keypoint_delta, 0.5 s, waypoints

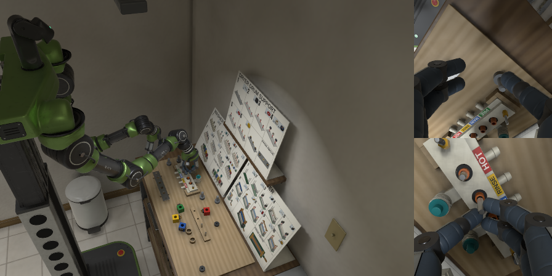R -56 1267 1217, -8 100 -4, -100 -8 5, 0, tips 0 -9 145, 12 9 147, -12 5 145. L -244 1229 1334, 1 100 0, 54 0 84, 39, tips 0 29 146, 12 -27 146, -12 -27 146. Base. Camera 1353, 2 65 76, 100 -4 0

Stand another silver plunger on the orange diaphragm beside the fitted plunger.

R500506499499500500499500500t500503499i500496499m500500500 L500500499503500504498500496t500500500i500500500m500500500 B500500500
